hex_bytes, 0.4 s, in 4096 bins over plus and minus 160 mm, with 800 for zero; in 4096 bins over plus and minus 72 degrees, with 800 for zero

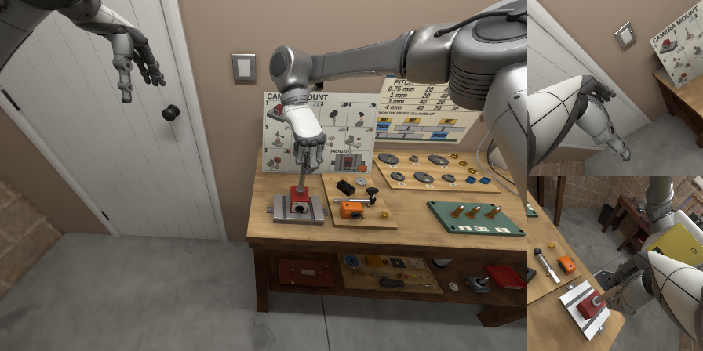R 106 304 410, -2 100 0, 32 1 -95, 22, tips 15 31 134, 26 70 135, 7 69 135, -11 43 71. L -262 130 459, 0 100 0, -5 0 -100, 104, tips 9 10 133, 25 -112 135, 7 -113 135, -11 -113 131. Base. Camera 484, 0 64 77, 100 0 0

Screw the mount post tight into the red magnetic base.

7F780C7F48017F826FCA58008008008008008008008008008008008007FD8057FE800800800000800800800800800800800800800800800800800800800
